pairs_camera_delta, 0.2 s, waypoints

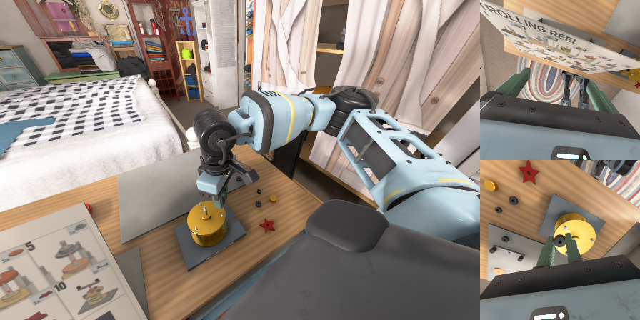R -51 107 434, -1 77 63, -33 60 -73, 22. L -422 132 100, 0 78 63, 79 -39 48, 110. Base. Head -38 39. Camera 504, 0 -78 -63

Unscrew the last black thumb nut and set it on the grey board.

R: position x=-1 y=-32 z=+20 rotation rx=-0.3 ry=+18.1 rz=+14.7 grip=-9 | L: position x=+0 y=+0 z=+0 | base forward=+0 left=+0 turn_left=+0.0
